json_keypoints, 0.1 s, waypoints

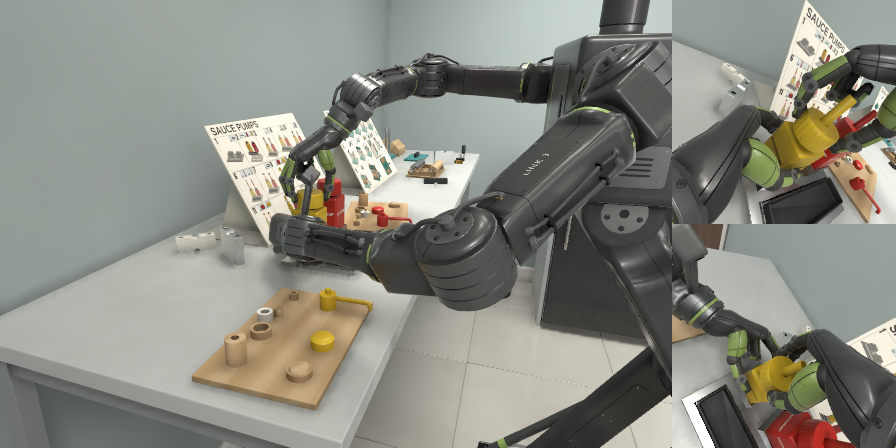R 542 46 142, 0 0 -100, 89 46 0, 47, tips 16 16 124, 24 78 125, 6 78 125, -10 43 56, -22 41 51. L 544 56 77, -16 -93 -32, -99 16 3, 51, tips 15 -14 124, 24 -80 125, 7 -80 126, -10 -43 56, -22 -42 51. Base. Camera 232 896 372, 27 -91 -31, -96 -29 0
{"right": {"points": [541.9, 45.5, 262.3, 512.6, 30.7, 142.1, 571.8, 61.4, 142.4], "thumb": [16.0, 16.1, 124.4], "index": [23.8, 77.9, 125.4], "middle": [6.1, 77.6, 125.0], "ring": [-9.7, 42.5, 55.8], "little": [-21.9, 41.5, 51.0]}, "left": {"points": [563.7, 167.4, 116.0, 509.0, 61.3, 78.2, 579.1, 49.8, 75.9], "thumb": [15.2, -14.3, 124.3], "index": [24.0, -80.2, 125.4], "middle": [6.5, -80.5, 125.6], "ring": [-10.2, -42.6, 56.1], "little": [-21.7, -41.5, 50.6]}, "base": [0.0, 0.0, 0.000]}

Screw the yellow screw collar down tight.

{"right": {"points": [541.3, 46.2, 262.6, 516.9, 38.4, 142.5, 566.1, 54.7, 142.7], "thumb": [17.7, 32.0, 122.0], "index": [22.9, 69.5, 124.2], "middle": [5.6, 70.2, 123.8], "ring": [-9.9, 42.0, 56.0], "little": [-21.6, 41.5, 50.9]}, "left": {"points": [563.5, 167.8, 116.1, 516.1, 60.6, 78.1, 571.2, 51.5, 76.2], "thumb": [16.8, -34.5, 121.2], "index": [22.5, -69.8, 124.2], "middle": [6.1, -68.3, 123.2], "ring": [-9.7, -41.3, 56.7], "little": [-20.9, -40.6, 51.3]}, "base": [-0.1, 0.5, 0.000]}
